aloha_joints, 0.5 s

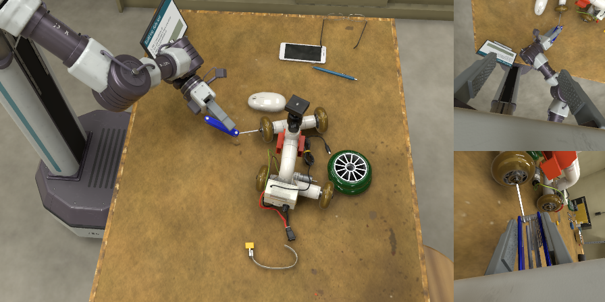R joints 48 16 -93 74 -66 -103 -72, 561 -219 849, 73 -59 -36, 11 -41 91, 36. L joints 146 -15 -140 76 -30 66 -166, 510 -70 1290, 0 0 -100, 0 -100 0, 104. Torso joints 835. Camera 629 -891 1896, -6 50 -86, 100 8 -2
[2.543, -0.260, -2.438, 1.326, -0.520, 1.147, -2.904, 1.00, 0.836, 0.280, -1.624, 1.284, -1.150, -1.799, -1.251, 0.35, 0.835]

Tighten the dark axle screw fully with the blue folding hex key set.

[2.543, -0.260, -2.438, 1.326, -0.520, 1.147, -2.904, 1.00, 0.852, 0.269, -1.644, 1.264, -1.146, -1.776, -1.244, 0.00, 0.835]
